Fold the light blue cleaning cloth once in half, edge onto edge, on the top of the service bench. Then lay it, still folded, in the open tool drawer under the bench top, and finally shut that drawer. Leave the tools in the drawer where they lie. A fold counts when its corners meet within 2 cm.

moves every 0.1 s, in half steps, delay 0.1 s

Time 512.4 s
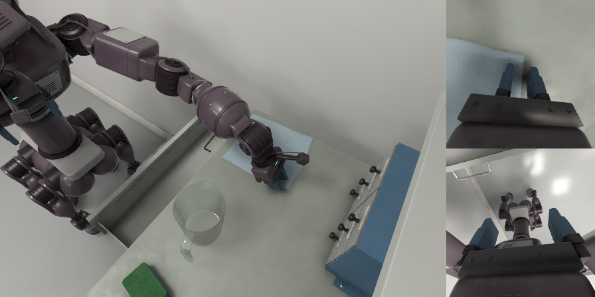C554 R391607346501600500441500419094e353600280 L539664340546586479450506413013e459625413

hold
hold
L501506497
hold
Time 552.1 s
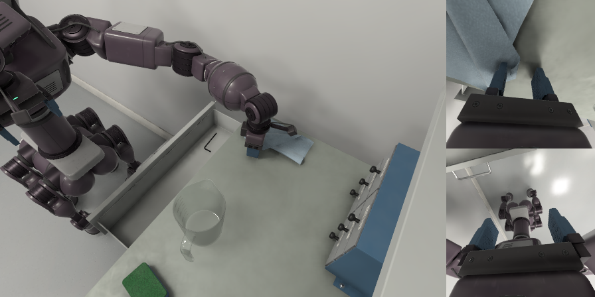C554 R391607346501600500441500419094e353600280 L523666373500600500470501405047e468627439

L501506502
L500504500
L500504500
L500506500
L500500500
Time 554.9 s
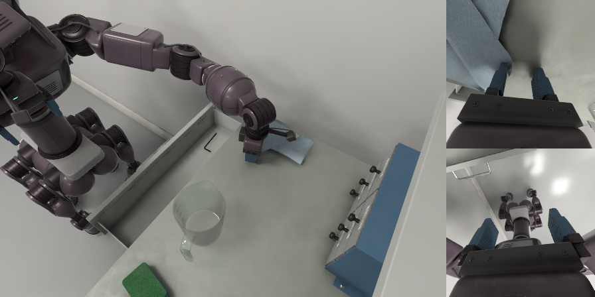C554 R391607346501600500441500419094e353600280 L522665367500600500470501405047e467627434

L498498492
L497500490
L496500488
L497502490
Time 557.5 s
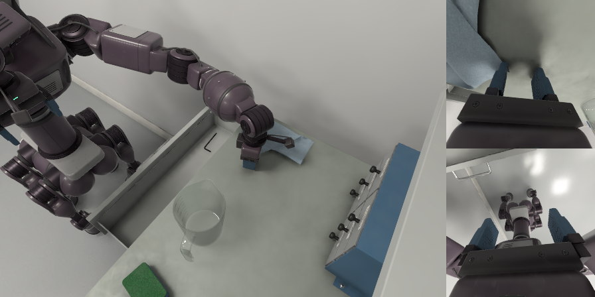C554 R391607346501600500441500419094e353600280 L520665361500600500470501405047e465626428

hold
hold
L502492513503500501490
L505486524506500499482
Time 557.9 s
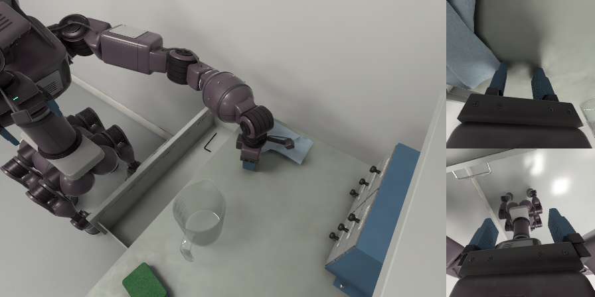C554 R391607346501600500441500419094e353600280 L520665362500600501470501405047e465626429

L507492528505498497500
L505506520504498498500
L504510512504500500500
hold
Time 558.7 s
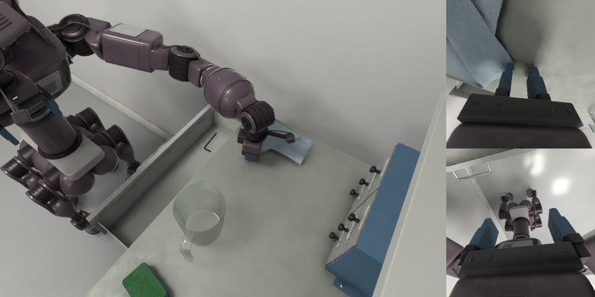C554 R391607346501600500441500419094e353600280 L521665367501600505471505404029e466626432

L500502500
L498504501
L500506500
L500508500500502500500
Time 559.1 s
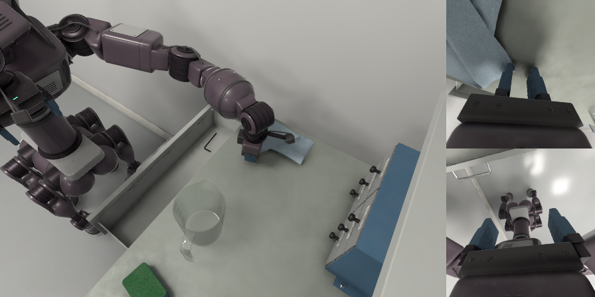C554 R391607346501600500441500419094e353600280 L521666367501600505471505405029e466627432

L499506498
L500506500
L500506500
L500510500
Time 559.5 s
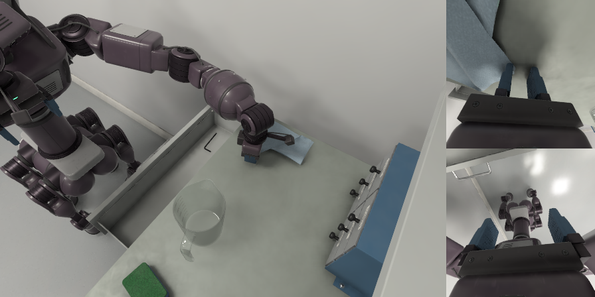C554 R391607346501600500441500419094e353600280 L521666366501600505470505405029e466627432

L500500500
hold
hold
hold
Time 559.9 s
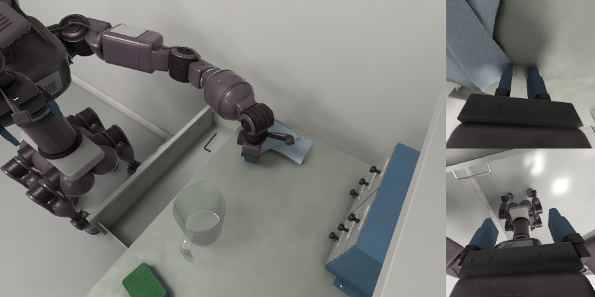C554 R391607346501600500441500419094e353601280 L521666367501600505470505405029e466627432

hold
hold
hold
L500502500
L500504500500500500481
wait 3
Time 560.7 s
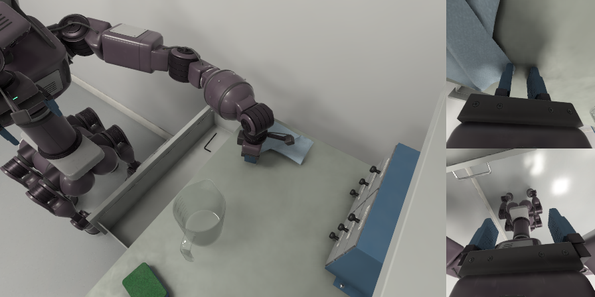C554 R391607346501600500441500419094e353600280 L521666367501600505470505405011e466627432

hold
hold
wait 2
L500498500494500501500
L500494500488498504524
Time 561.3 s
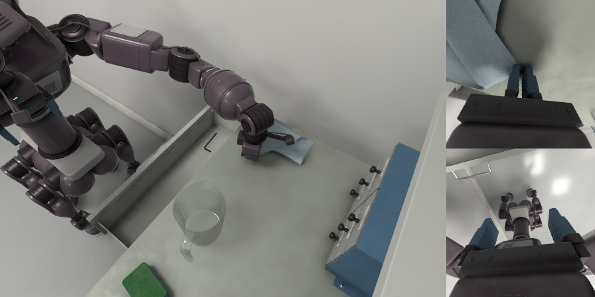C554 R391607346501600500441500419094e353600280 L521666366501600504470504405010e466627433

hold
hold
L499500498
hold
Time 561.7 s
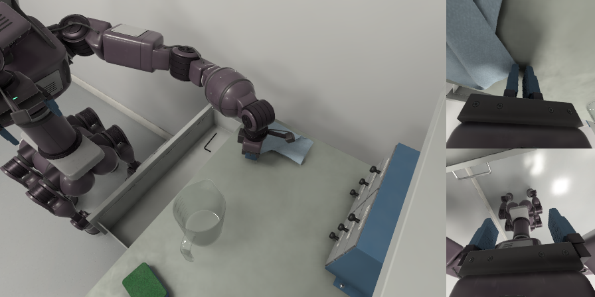C554 R391607346501600500441500419094e353600280 L521665366500600500471500404027e466628434

hold
hold
L498502496
R500500500 L497506495
L498508492
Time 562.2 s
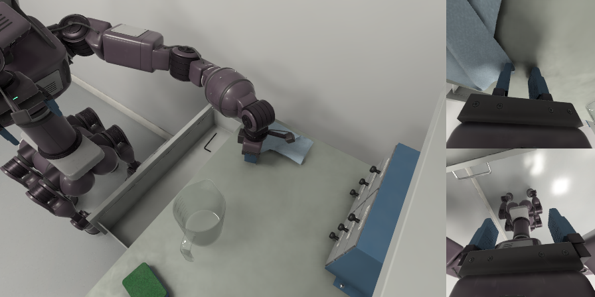C554 R391607346501600500441500419094e353600280 L521666366500600500471500404034e466628433

L498506492
L496504493
L498504492
L498502492
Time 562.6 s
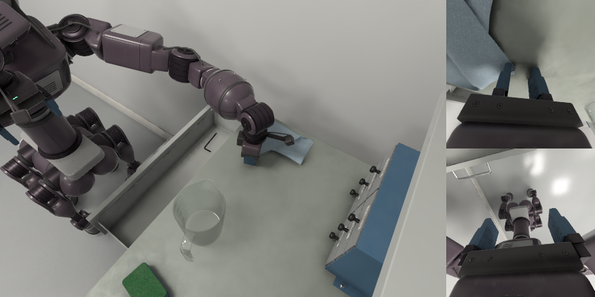C554 R391607346501600500441500419094e353600280 L520666364500600500471500404034e466628432

L497502490
L498502492
L498500492
L496500493
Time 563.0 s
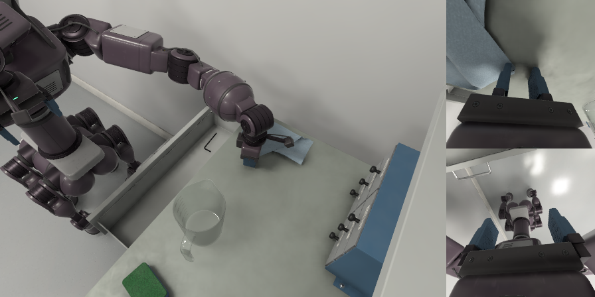C554 R391607346501600500441500419094e353600280 L520666363500600500471500404034e465627430

L496498493
L498498492
L498496492
L500484496500496500500
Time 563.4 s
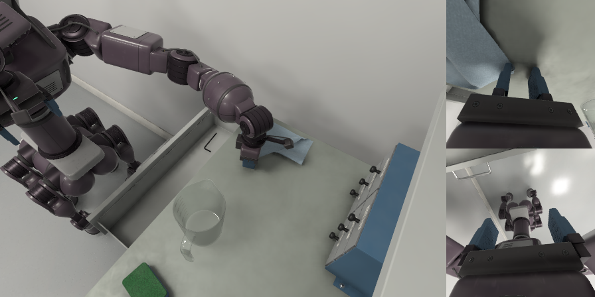C554 R391607346501600500441500419094e353600280 L519666361500600500471500404034e465627429

L504472498500488500500
L509476504500478500500
L512488510502470499500
L514496511503466501500
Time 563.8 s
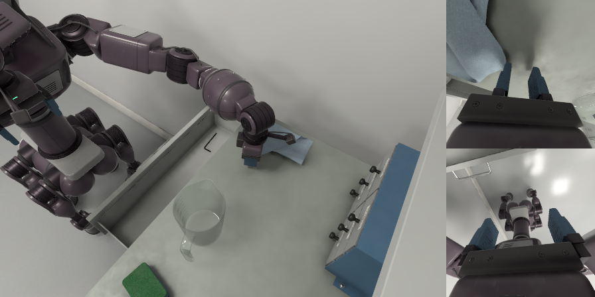C554 R391607346501600500441500419094e353600280 L521661362500600501486501401034e465625428

L514498511503464501497
L514498511503464501500
L515498513503464501500
L515498513504464498500
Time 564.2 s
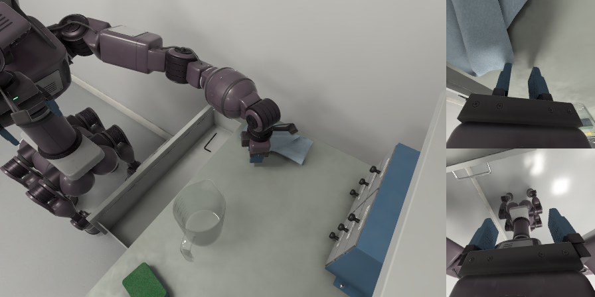C554 R391607346501600500441500419094e353600280 L523660364499600502510502401031e464623425

L514498511504464498500
L514498511503468501500
L512498510503472501500
L508500507502478499500
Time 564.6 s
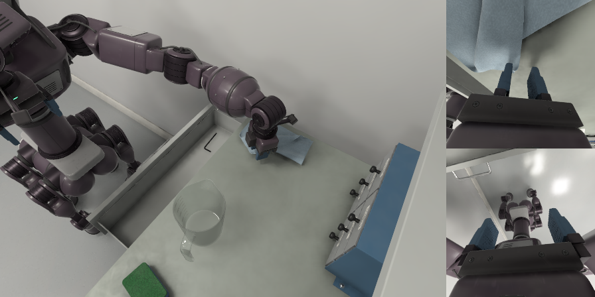C554 R391607346501600500441500419094e353600280 L527660367498600504537505407031e464622423

L506500504500484500500
L504498503500492500500
hold
hold
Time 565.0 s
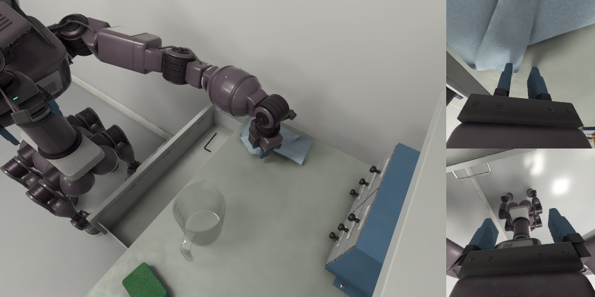C554 R391607346501600500441500419094e353600280 L528660367498600504544505410031e463621422

hold
L498502501500508500500
L496502500498518501500
L496500500497526499500
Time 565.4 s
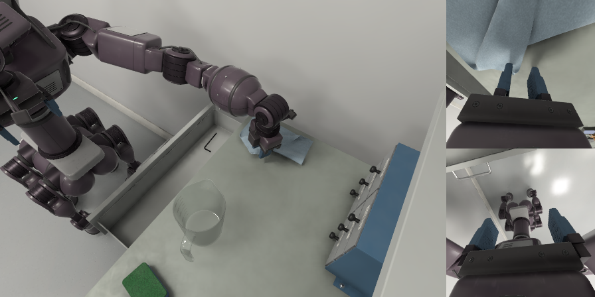C554 R391607346501600500441500419094e353600280 L527660367498600504538504408031e464622423

L493500499497530499500
L491502500498534501500
L491502500498536501497e507500519
L493502499497536499500
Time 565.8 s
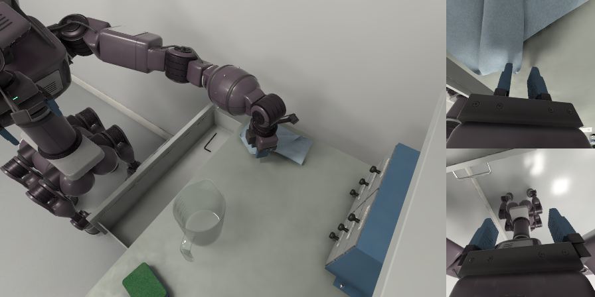C554 R391607346501600500441500419094e353600280 L526660367499600503517503402031e465623428

L493500499497534499500
L491502500496532500500
L491508500498532501500
L496516500498524501500
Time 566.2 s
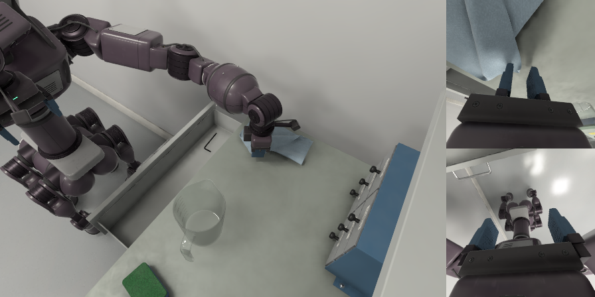C554 R391607346501600500441500419094e353600280 L524661367500600501488501401028e466624431

L497522499498514501500
L498524501
L500522500
L501512497
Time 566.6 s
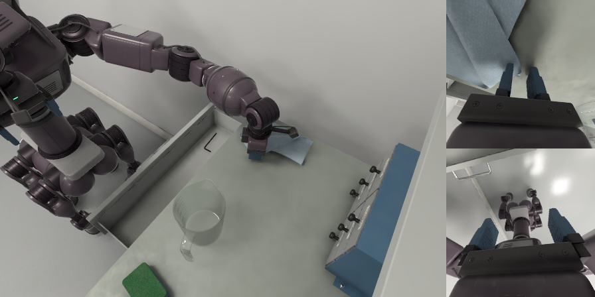C554 R391607346501600500441500419094e353600280 L523666367500600500482500402028e466627432

L500504496
L498500492
L497500490
L497500490
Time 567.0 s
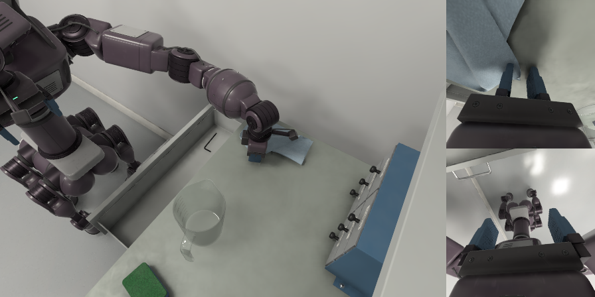C554 R391607346501600500441500419094e353600280 L523666366500600500482500402028e466627430

L498500492
hold
hold
L500500500500500500492
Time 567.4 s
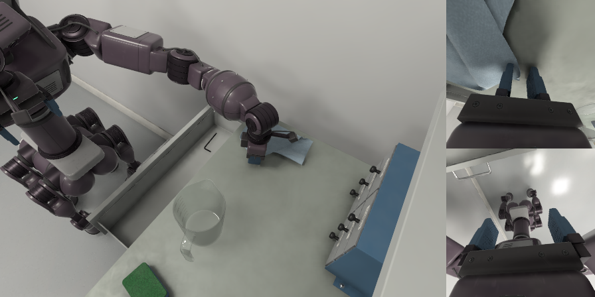C554 R391607346501600500441500419094e353600280 L523666365500600500482500402028e465627429

hold
hold
hold
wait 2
L500500500500500500493
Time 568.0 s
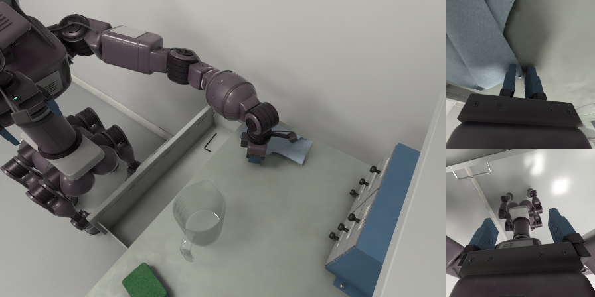C554 R391607346501600500441500419094e353600280 L523666364500600500482500402020e465627429

hold
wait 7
L500500500500500500514
hold
hold
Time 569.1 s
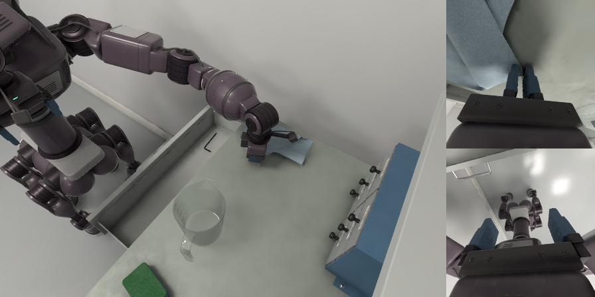C554 R391607346501600500441500419094e353600280 L523666364500600500482500402024e465627429

hold
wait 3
L500502496
L498502492499500498500
L497500490
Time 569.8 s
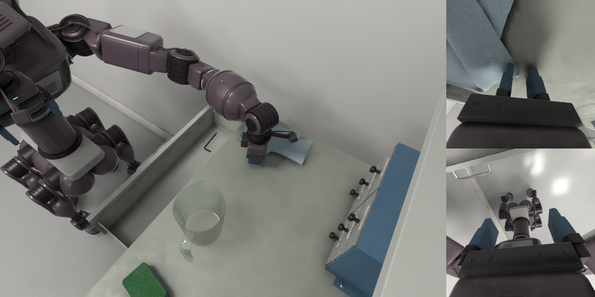C554 R391607346501600500441500419094e353600280 L523666364500600500482500402027e465627429

L498500492
L498500492
L498500492
L499498494
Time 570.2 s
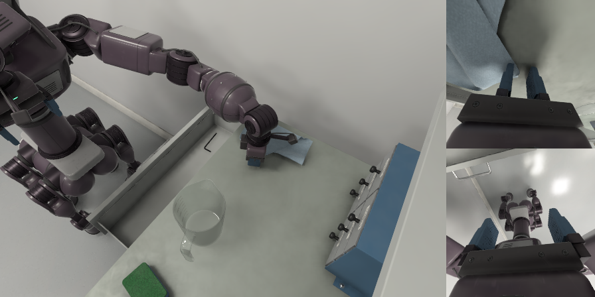C554 R391607346501600500441500419094e353600280 L522666362500600500482500402027e465627427

L499496494
L499496494
L500498496
L500500496
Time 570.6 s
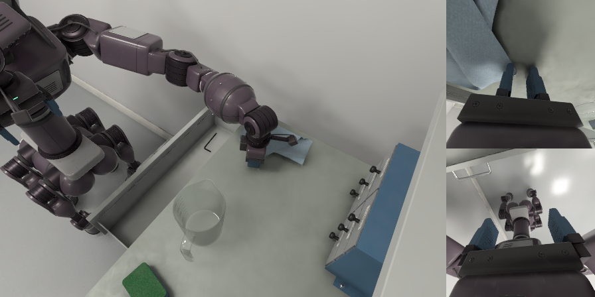C554 R391607346501600500441500419094e353600280 L522666361500600500482500402027e464626426

hold
hold
hold
L499500498
L500500496
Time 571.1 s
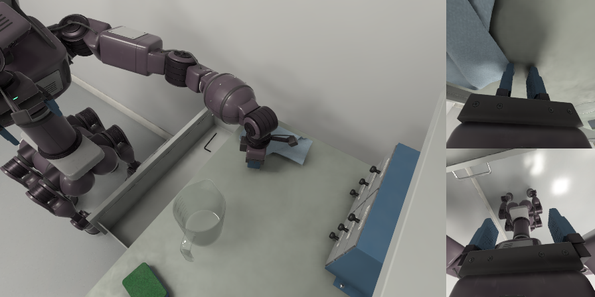C554 R391607346501600500441500419094e353600280 L522666360500600500482500402027e464626425

L500502496
L499504498
hold
hold
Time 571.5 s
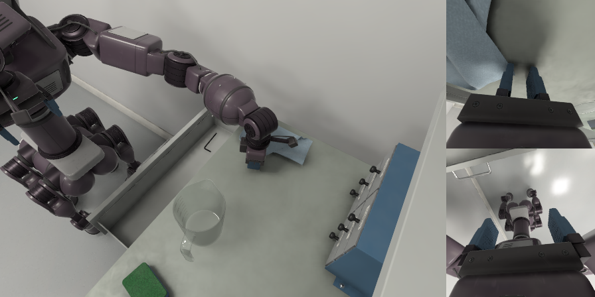C554 R391607346501600500441500419094e353600280 L522666360500600500482500402027e464626424

hold
hold
L500504500
L500504500501500502473
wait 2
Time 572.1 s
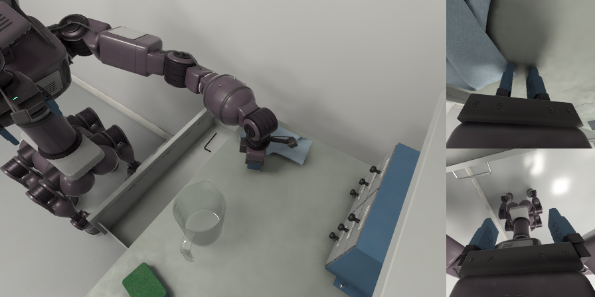C554 R391607346501600500441500419094e353600280 L522666360500600500482500402027e463626424

hold
hold
hold
hold
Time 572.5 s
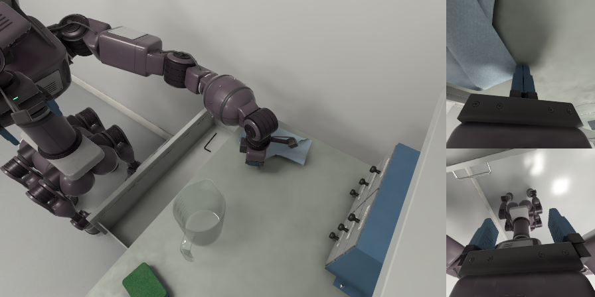C554 R391607346501600500441500419094e353600280 L522666360500600500482500402000e463626424

L500504500
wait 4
L502492504
L502482508
L502476508
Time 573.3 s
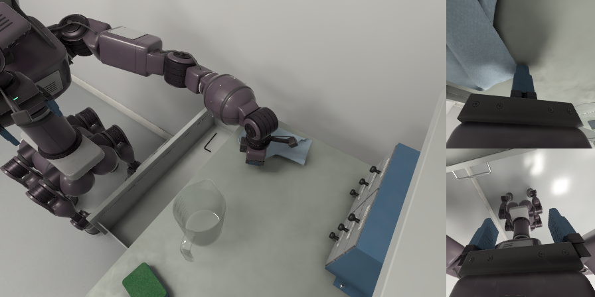C554 R391607346500600500441500419094e353601280 L522664361500600500482500402000e464626425

L502480508
L500488504
L501498502
hold
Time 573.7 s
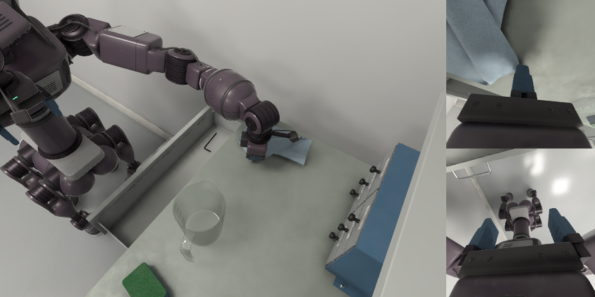C554 R391607346501600500441500419094e353600280 L522662362500600500482500402000e464624426

hold
L500488509
L503480519
L504478522
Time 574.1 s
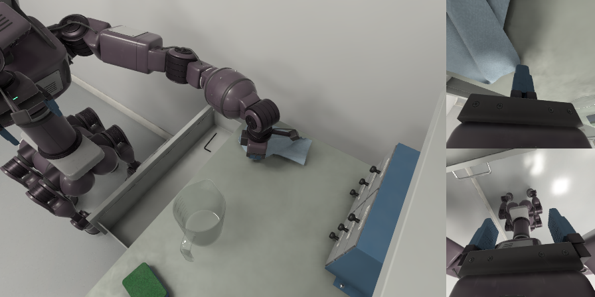C554 R391607346501600500441500419094e353600280 L523659364500600500482500402000e465624428

L502482517
L503490510
hold
L500500500
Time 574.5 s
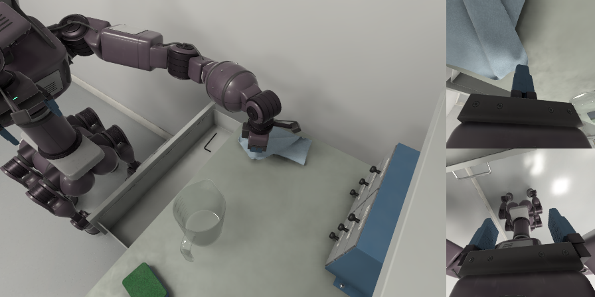C554 R391607346501600500441500419094e353600280 L523657366500600500482500402000e466623430

hold
L500498500500502500515
L500500500
hold
hold
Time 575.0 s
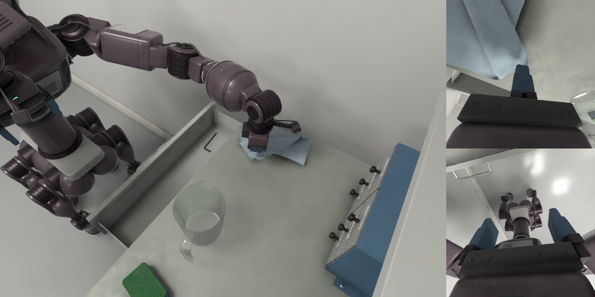C554 R391607346501600500441500419094e353600280 L523657366500600500481500402012e466623430

L499502498500500500513
L499512489
L497526481
L498530483
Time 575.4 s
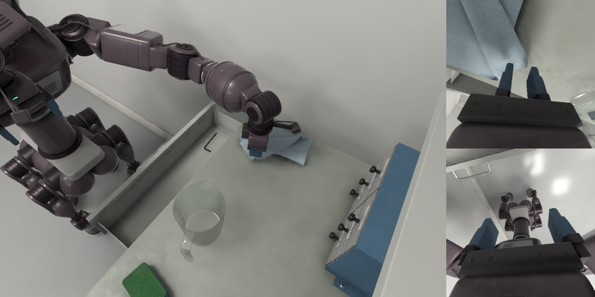C554 R391607346501600500441500419094e353600280 L523659364500600500481500402028e465624428

L500528496501500497500
L500526500
L500524500
L499514498
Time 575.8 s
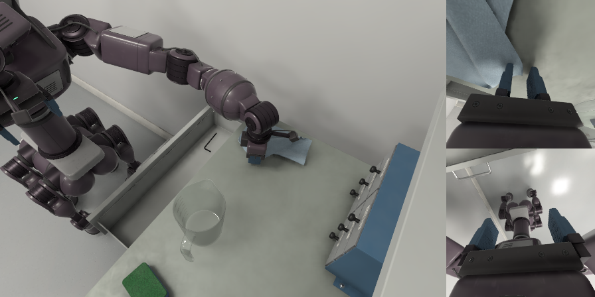C554 R391607346501600500441500419094e353600280 L523665363501600500481501402028e465627427

hold
hold
hold
L500502500500500500488
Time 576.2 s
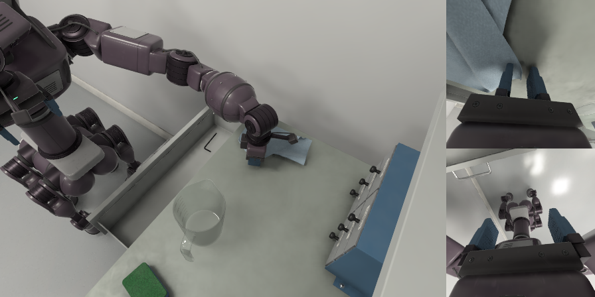C554 R391607346501600500441500419094e353600280 L523666363501600500481500402028e465627428

hold
hold
L500498500
hold
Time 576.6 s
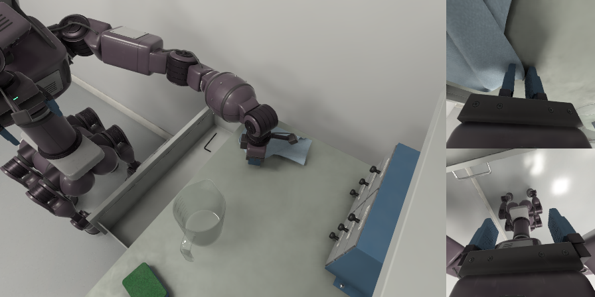C554 R391607346501600500441500419094e353600280 L523666363501600500481500402016e465627428

hold
L500500500500500500492
L500500500
hold
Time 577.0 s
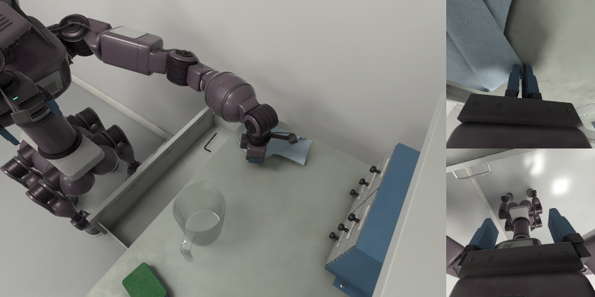C554 R391607346501600500441500419094e353600280 L523666363501600500481500402006e465627428

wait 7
L500500500500500500495
hold
hold
hold
hold
hold
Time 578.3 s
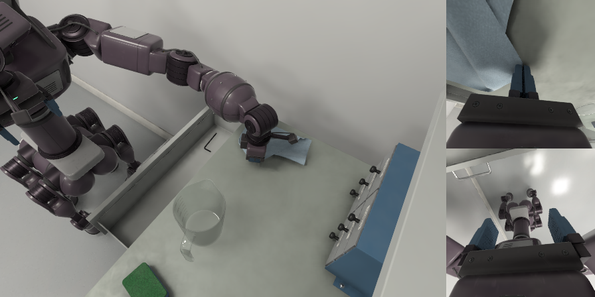C554 R391607346501600500441500419094e353600280 L523666363501600500481500402002e465627428

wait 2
L501480515495496503500
L502460530488492504500
L501448547486490503500
L500450554487488502500
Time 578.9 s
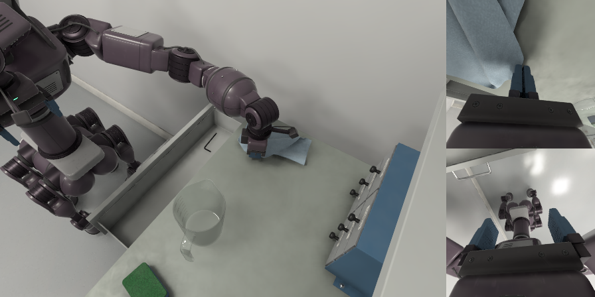C554 R391607346501600500441500419094e353600280 L523659369500600493486493401002e467627437

L500460563487484502500e514494587
L501472569488482504500
L502484575490480503500
L500496576493480504500
